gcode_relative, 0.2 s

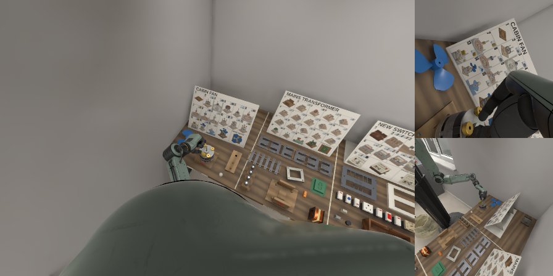R 572 -124 129, -10 -43 -89, 86 -48 14, 2, tips 19 41 149, 21 72 150, 8 53 90, -14 49 80. Base. Head -17 57. Camera 96 -21 1001, 52 -16 -84, -30 -95 0

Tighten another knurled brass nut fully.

G91 G1 X-3.3 Y1.8 Z-6.7 A-0.3 B0.2 C3.1 S13.1
M100 (thumb) -0.1 -3.7 -0.3
M100 (index) -0.3 4.2 0.0
